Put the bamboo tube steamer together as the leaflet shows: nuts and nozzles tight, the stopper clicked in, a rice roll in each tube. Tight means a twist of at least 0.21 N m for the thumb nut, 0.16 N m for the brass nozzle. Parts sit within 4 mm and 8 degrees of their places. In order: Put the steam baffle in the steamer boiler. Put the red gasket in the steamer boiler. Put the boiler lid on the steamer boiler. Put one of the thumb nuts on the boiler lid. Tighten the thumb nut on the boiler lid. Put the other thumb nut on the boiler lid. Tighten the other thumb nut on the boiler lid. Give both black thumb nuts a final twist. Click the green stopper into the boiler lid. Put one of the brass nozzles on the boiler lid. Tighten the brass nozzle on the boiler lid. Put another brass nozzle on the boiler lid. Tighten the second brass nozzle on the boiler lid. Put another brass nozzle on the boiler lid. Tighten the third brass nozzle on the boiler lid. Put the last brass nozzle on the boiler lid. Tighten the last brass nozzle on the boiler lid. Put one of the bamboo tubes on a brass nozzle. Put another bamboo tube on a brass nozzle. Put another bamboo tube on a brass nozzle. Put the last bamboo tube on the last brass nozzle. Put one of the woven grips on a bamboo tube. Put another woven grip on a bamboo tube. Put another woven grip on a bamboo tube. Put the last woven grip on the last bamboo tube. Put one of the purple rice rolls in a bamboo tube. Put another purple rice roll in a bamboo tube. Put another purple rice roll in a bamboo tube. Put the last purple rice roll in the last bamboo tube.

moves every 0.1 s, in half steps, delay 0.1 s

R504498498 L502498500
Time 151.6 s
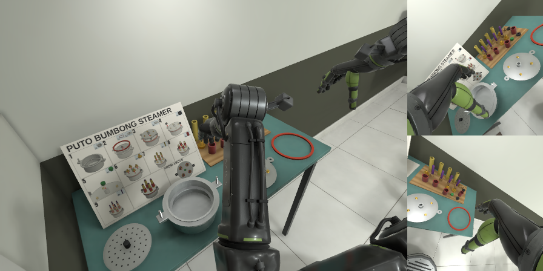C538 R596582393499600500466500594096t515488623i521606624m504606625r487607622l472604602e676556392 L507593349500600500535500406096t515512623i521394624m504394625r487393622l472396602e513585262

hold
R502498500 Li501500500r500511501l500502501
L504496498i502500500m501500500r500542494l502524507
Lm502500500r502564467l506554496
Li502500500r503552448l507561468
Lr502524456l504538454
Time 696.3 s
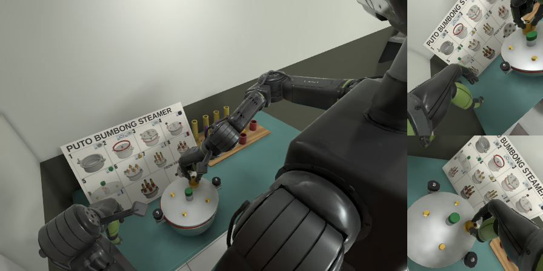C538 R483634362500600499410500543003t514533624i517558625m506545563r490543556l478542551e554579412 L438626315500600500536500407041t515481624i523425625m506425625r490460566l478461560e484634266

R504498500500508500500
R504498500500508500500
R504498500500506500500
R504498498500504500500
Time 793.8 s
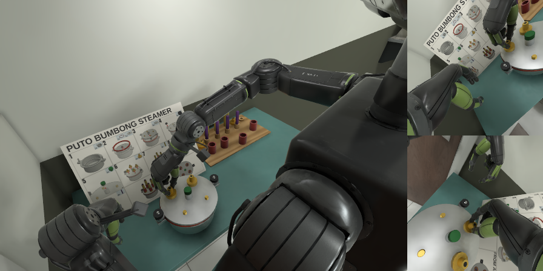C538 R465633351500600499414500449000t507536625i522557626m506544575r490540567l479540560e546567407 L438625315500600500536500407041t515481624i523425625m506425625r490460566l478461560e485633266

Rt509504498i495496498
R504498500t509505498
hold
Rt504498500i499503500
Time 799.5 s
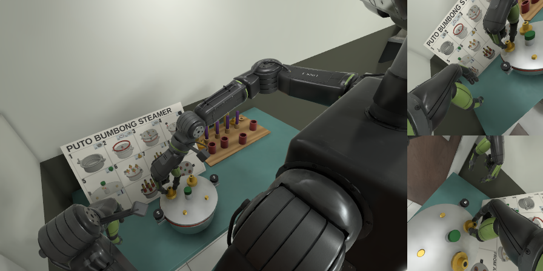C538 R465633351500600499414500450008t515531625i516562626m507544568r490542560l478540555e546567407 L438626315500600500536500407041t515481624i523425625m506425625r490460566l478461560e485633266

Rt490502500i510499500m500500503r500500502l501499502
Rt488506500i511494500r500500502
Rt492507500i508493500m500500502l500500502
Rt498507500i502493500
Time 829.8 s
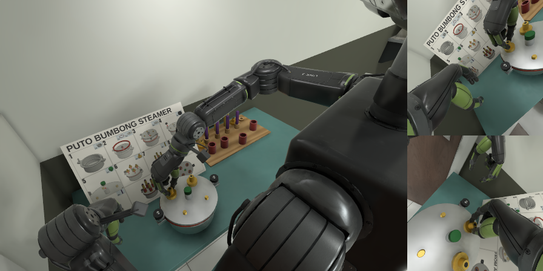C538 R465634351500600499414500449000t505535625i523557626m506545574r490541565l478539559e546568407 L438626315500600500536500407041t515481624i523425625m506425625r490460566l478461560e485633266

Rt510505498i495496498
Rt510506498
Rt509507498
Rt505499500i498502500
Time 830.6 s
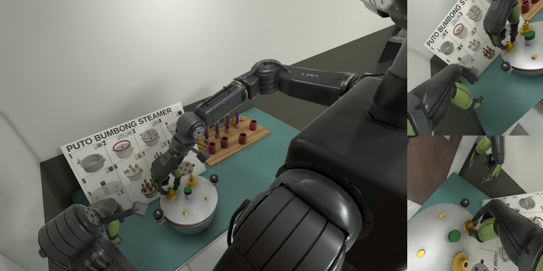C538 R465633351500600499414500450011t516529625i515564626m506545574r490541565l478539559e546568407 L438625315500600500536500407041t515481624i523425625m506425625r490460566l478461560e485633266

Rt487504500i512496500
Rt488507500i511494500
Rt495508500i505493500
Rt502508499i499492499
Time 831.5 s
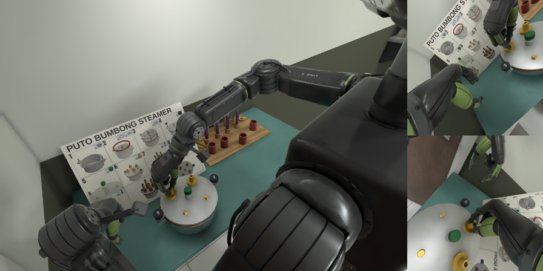C538 R465633351500600499414500449000t504537625i525555626m506545574r490541565l478539559e546568407 L438625315500600500536500407041t515481624i523425625m506425625r490460566l478461560e485633266

Rt508503499i496498498
Rt509503499i496498498
Rt509504499i496497499
Rt509504499i496496499
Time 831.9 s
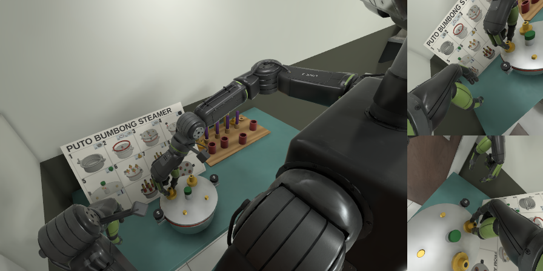C538 R465634351500600499414500449001t507535625i521558626m506545574r490541565l478539559e546568407 L438626315500600500536500407041t515481624i523425625m506425625r490460566l478461560e485633266

R504498500
Rt504499500i497501500
Rt502497500i499504500
Rt501495500i500505500
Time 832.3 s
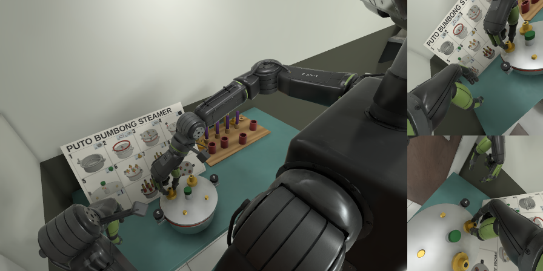C538 R465633351500600499414500449005t511532625i517560626m506545574r490541565l478539559e546568407 L438625315500600500536500407041t515481624i523425625m506425625r490460566l478461560e485633266

Rt499497500i502504500
Rt495499500i506501500
Rt491503500i509497500
Rt490506500i510494500
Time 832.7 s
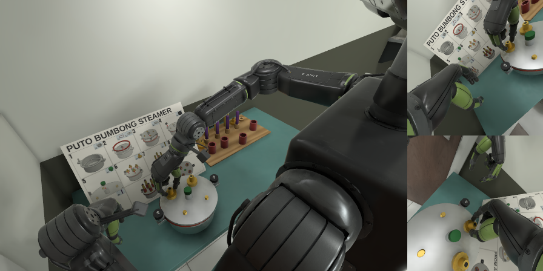C538 R465634351500600499414500450011t509529625i521564626m506545574r490541565l478539559e546568407 L438626315500600500536500407041t515481624i523425625m506425625r490460566l478461560e485633266

Rt494507499i506494499
Rt500507500i500493499
Rt506508499i496492498
Rt507507499i495492498
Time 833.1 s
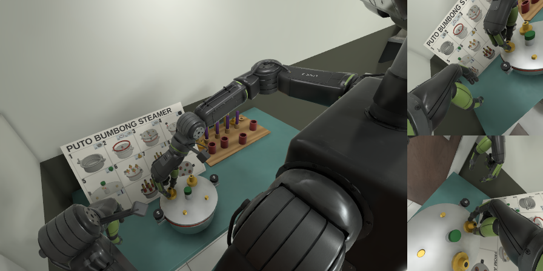C538 R465634351500600499414500450000t502536625i528556626m506545574r490541565l478539559e546568407 L438626315500600500536500407041t515481624i523425625m506425625r490460566l478461560e485633266

Rt507505500i497496499
Rt506504500
Ri498497499
Rt507504500i498497499
hold
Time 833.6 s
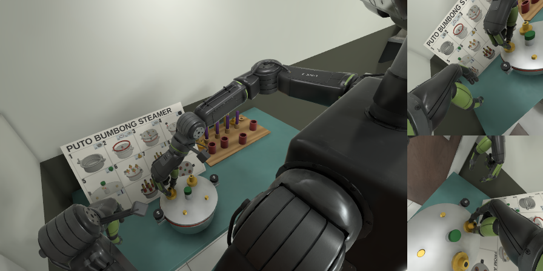C538 R465634351500600499414500449000t504537625i525555626m506545574r490541565l478539559e546568407 L438626315500600500536500407041t515481624i523425625m506425625r490460566l478461560e485633266

Rt507504499i497497498
Rt507504499
hold
Ri498496499
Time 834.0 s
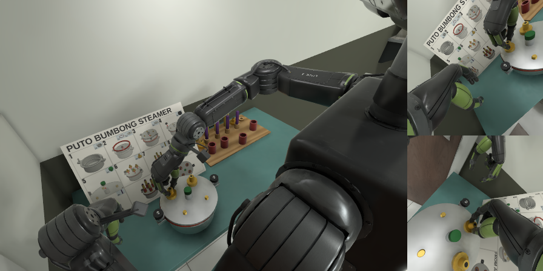C538 R465634351500600499414500449000t505536625i523556625m506545574r490541565l478539559e546568407 L438626315500600500536500407041t515481624i523425625m506425625r490460566l478461560e485633266

Rt501498500i501502500
Rt499496500i503505500
hold
Rt498499500i503502500
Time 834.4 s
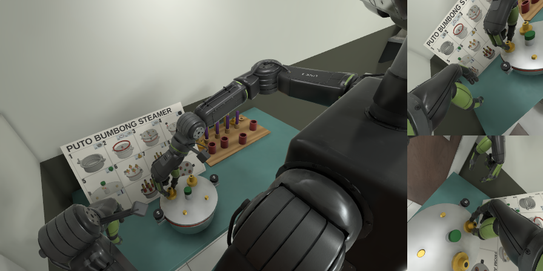C538 R465634351500600499414500449004t505533625i525560625m506545574r490541565l478539559e546568407 L438626315500600500536500407041t515481624i523425625m506425625r490460566l478461560e485633266

Rt497501500i503499500
Rt496503500i503497500
Rt498503500i502497500
Rt501504500i500496500
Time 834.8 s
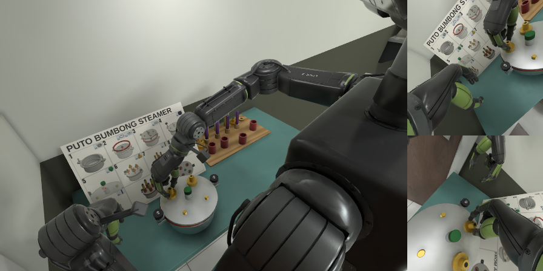C538 R465634351500600499414500450003t501534625i529559625m506545574r490541565l478539559e546568407 L438626315500600500536500407041t515481624i523425625m506425625r490460566l478461560e485633266

Rt505506500i497494499
Rt507507500i495492499
Rt507505500i496495499
hold
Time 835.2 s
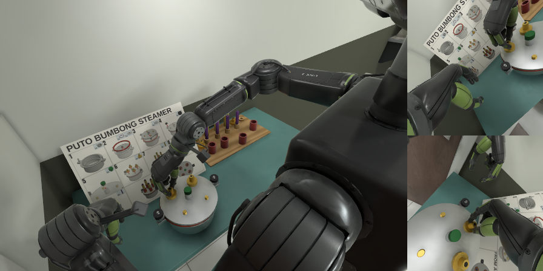C538 R465634351500600499414500450000t504537625i526554626m506545574r490541565l478539559e546568407 L438625315500600500536500407041t515481624i523425625m506425625r490460566l478461560e485633266

hold
Rt506504500
Ri498497499
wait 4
Rt505505499
Rt502502499i500499499
Rt499498500i503503500
Rt498497500i503505500
R502498500t501495500i501506500
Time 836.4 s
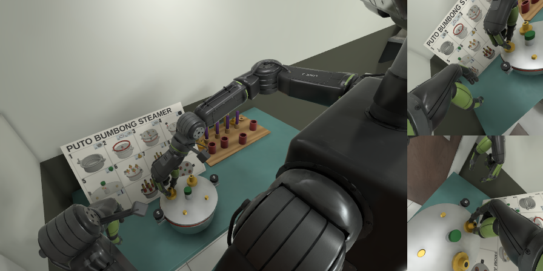C538 R465634351500600499414500449000t503536625i526556626m506545574r490541565l478539559e546568407 L438626315500600500536500407041t515481624i523425625m506425625r490460566l478461560e485633266

Rt505494500i495506500
Rt510494500i491505500
Rt510496500i490504500
Rt499501500i501500500
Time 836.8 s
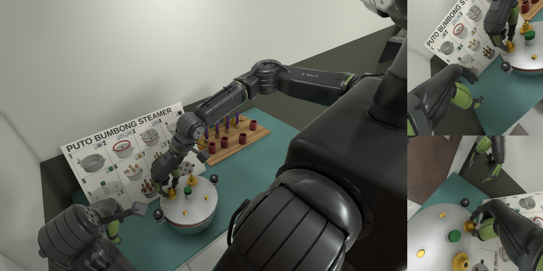C538 R465634351500600499414500450009t508530625i522563626m506545574r490541565l478539559e546568407 L438626315500600500536500407041t515481624i523425625m506425625r490460566l478461560e485633266

Rt503499500i497501500m500499500
Ri497501500r500499501
Rt505508500i495497500m500499500
Rt502508500i498495500
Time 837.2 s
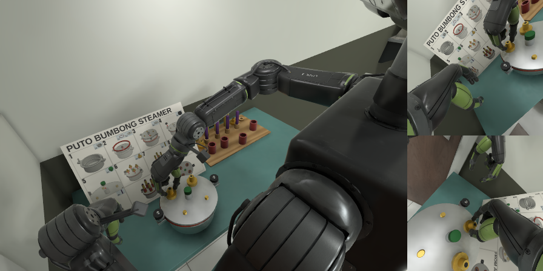C538 R465634351500600499414500450011t513529625i517565626m506544574r490541566l478539559e546568407 L438626315500600500536500407041t515481624i523425625m506425625r490460566l478461560e485633266

Ri500494500
Rt501501499i501493500
Rt501507498i501495499l501500500
Rt501511497i501493497m500500497r500500497l501500498
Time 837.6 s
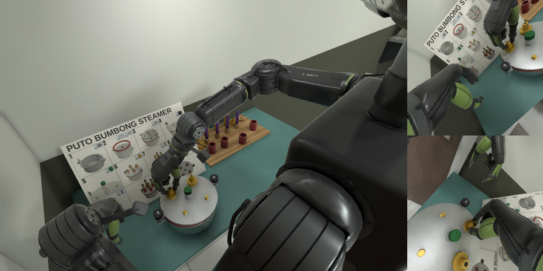C538 R465634351500600499414500450005t515532626i515561626m507544574r490540566l478539559e546568407 L438625315500600500536500407041t515481624i523425625m506425625r490460566l478461560e485633266

hold
Rm500500497r500500497l500500497
Rm500500497r500500497
Rm500500497r500500497l500500498
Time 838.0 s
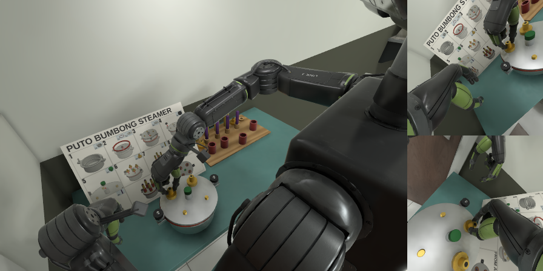C538 R465634351501600499414500450004t515533625i515561625m507544572r490540564l479540557e546568407 L438625315500600500536500407041t515481624i523425625m506425625r490460566l478461560e485633266

hold
Rm500500497r500501498l500501498
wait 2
Rr500501499
hold
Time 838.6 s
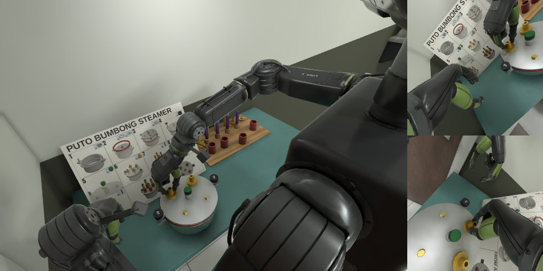C538 R465634351501600499414500450004t514533625i515561625m507544567r490541559l478541554e546568407 L438625315500600500536500407041t515481624i523425625m506425625r490460566l478461560e485633266

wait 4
Rt500503499i500497499m500500501r500500501l500500501
Rt500496500i500504500m500500502r500500502l500500502
Rt499496500i501505500m500500503r500500503
Rt495498500i505503500m500500503l500499502
Rt490502500i510499500m500500503r500500502l501499502
Rt488505500i512495500r500499502
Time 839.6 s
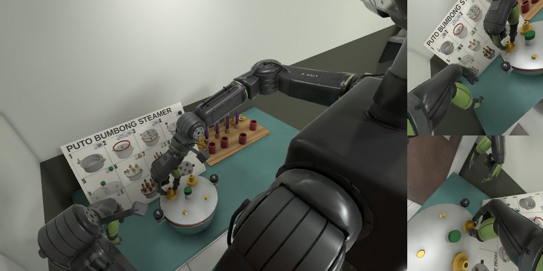C538 R465634351500600499414500449010t513530625i517565625m507544570r490541562l478540556e546568407 L438626315500600500536500407041t515481624i523425625m506425625r490460566l478461560e485633266

Rt491507500i508493500m500500502
Rt498507499i502493499r500500502l500500501
Rt504508499i497492499
Rt507508499i495492498m500500501l500500501
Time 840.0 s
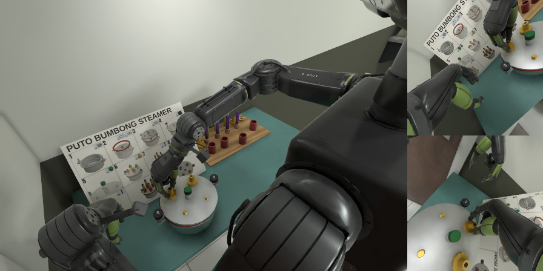C538 R465634351500600499414500449001t501535625i528558625m507544572r490540564l479540557e546568407 L438625315500600500536500407041t515481624i523425625m506425625r490460566l478461560e485633266

Rt507505500i496496499
Rt507504500
Rt507504500i497497499r500500501l500500501
Rt508504500i496497499m500500501
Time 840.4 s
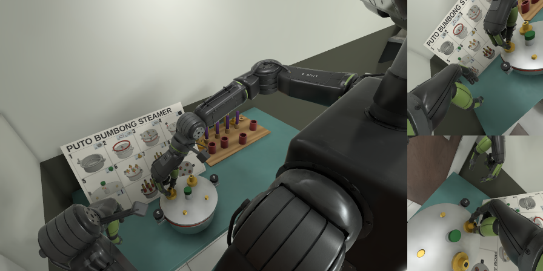C538 R465634351500600499414500450000t504537625i525556625m507544573r490541565l479540558e546568407 L438626315500600500536500407041t515481624i523425625m506425625r490460566l478461560e485633266

Rt509504499i495498498
Rt510504499i495497498
Rt511505498i496496498
Rt511506499i497495499
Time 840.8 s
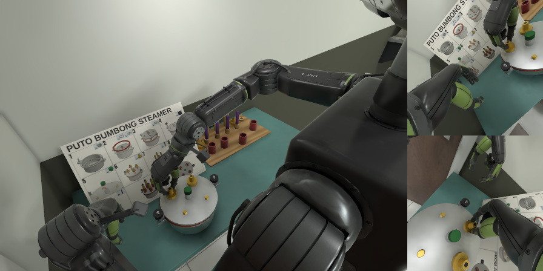C538 R465634351500600499414500449002t507535625i519559625m507544574r490541566l478540559e546568407 L438626315500600500536500407041t515481624i523425625m506425625r490460566l478461560e485633266

hold
Rt506499500i498502500
Rt504497500i498505500
Rt503496500i499505500
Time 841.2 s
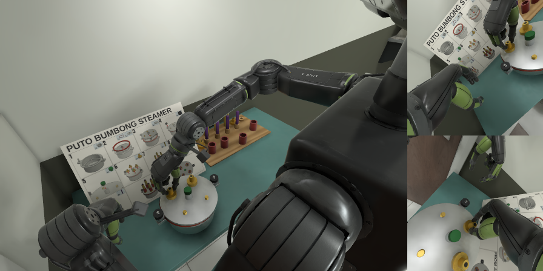C538 R465634351500600499414500449006t514532626i516561626m507544574r490541566l478540559e546568407 L438625315500600500536500407041t515481624i523425625m506425625r490460566l478461560e485633266

Rt498497500i502504500
Rt492500500i508500500
Rt487504500i512496500
Rt488507499i511494500
